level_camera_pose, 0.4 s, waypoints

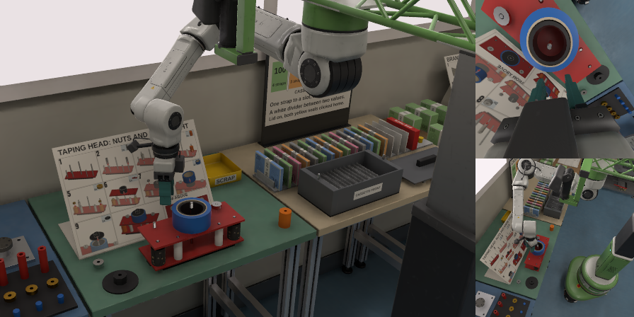R -159 767 1273, 0 100 0, -4 0 -100, 40. Base. Camera 931, 2 46 89, 100 -4 0
R460692568500600500496500400040 B500500500

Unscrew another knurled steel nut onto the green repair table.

R482681580501600500423501436040
